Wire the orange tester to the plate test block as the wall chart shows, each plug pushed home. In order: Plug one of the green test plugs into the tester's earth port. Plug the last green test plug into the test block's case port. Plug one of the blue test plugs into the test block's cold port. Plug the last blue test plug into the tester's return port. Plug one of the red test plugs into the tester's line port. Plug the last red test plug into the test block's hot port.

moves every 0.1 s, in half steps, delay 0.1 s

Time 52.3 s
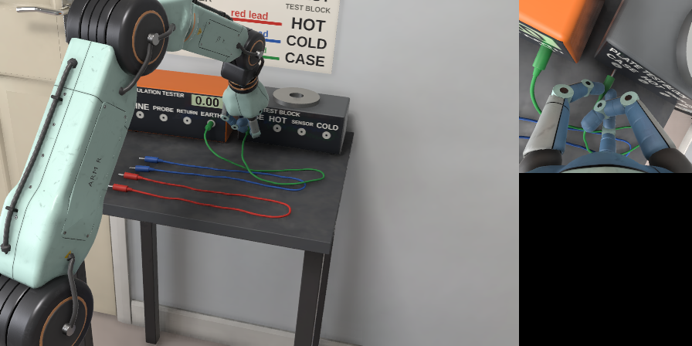C528 R502629542510587548598500479012t500490640i482490595m499510644e457551437

R500502507
R503502508500498500500
R503500508
R503500508
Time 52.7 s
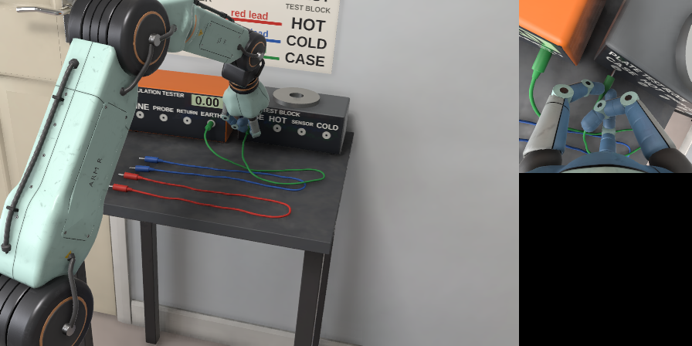C528 R502629543510587549598500480012t500490640i482490595m499510644e458552438

hold
R499500503
hold
R501500502
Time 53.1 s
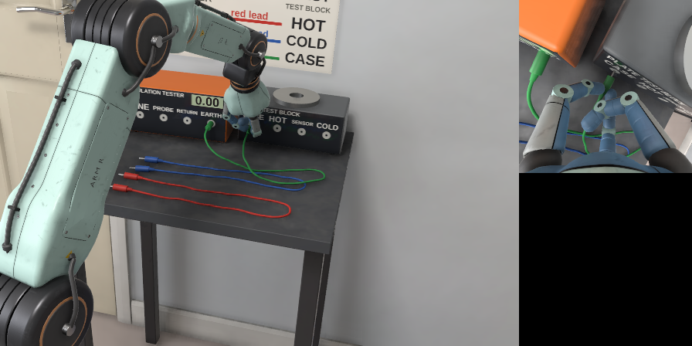C528 R503630544510587549598500481012t500490640i482490595m499510644e458553439

hold
hold
R502500506
R502500511
